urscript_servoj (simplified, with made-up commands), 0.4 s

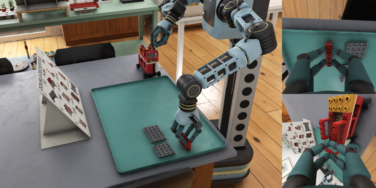R joints 53 40 -74 143 -155 84 74, 389 -10 937, 61 38 -70, -70 -15 -69, 0, tips 19 -4 131, 19 7 131, -19 7 131, -19 -4 131. L joints 58 93 -81 80 -84 67 1, 355 604 806, 0 0 -100, 97 24 0, 9, tips 18 12 129, 19 -13 130, -19 -12 131, -19 13 130. Torso joints 660. Base. Camera 574 1417 1510, -6 -85 -52, -100 9 -3
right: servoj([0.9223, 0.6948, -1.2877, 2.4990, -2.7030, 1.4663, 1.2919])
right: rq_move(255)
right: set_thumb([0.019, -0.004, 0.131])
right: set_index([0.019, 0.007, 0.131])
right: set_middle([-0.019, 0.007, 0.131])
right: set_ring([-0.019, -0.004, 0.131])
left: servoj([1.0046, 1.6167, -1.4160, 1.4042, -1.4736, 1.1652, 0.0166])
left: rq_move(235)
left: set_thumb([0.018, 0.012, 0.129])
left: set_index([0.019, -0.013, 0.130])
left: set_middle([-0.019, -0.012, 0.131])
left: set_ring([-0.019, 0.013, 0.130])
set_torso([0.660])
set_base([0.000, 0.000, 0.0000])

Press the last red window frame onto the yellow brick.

right: servoj([0.9172, 0.6991, -1.2916, 2.4959, -2.7095, 1.4570, 1.2913])
right: set_thumb([0.019, 0.009, 0.124])
right: set_index([0.019, -0.012, 0.120])
right: set_middle([-0.019, -0.012, 0.120])
right: set_ring([-0.019, 0.015, 0.120])
left: servoj([1.0049, 1.6158, -1.4155, 1.4034, -1.4740, 1.1661, 0.0169])
left: rq_move(255)
left: set_thumb([0.018, -0.008, 0.119])
left: set_index([0.019, 0.020, 0.109])
left: set_middle([-0.019, 0.021, 0.108])
left: set_ring([-0.019, -0.019, 0.109])
